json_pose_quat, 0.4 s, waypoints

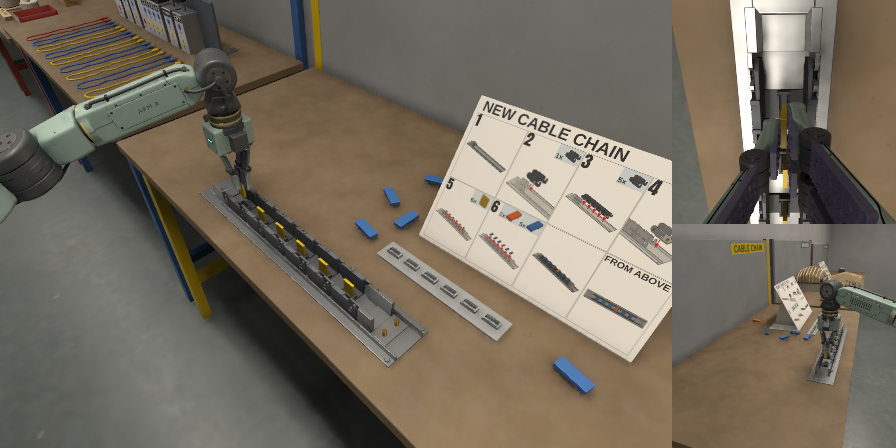R 890 62 82, 0 0 -100, 100 -1 0, 4. Base. Camera 557 -661 643, 47 57 -67, 75 -66 -4
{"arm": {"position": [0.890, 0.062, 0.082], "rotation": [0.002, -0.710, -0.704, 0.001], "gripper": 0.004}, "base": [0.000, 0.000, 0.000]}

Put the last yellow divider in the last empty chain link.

{"arm": {"position": [0.889, 0.063, 0.054], "rotation": [-0.003, -0.707, -0.707, 0.001], "gripper": 0.000}}
